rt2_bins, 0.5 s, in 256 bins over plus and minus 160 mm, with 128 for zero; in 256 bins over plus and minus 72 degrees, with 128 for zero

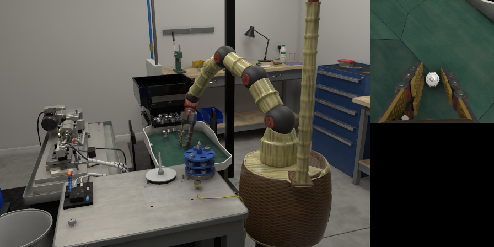R 497 -428 -24, 17 48 -86, 94 -34 0, 33. Base. Camera 275 1406 690, 11 -95 -31, -99 -10 -4

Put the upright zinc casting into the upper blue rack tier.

0 128 128 128 126 129 128 182 128 128 128
